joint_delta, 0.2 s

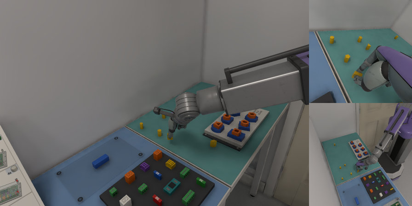R joints -29 70 150 -42 -59 109, 686 230 795, 21 15 -97, 56 -83 0, 0, tips 15 38 122, 17 56 121, 7 32 71, -8 29 64, -17 30 56. Torso joints 706. Base. Camera 280 704 1272, 63 -62 -47, -72 -69 -6

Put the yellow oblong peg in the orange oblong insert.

R506510489506505475500t502516494i502487495m500500500r499500499l501500500 B500500500
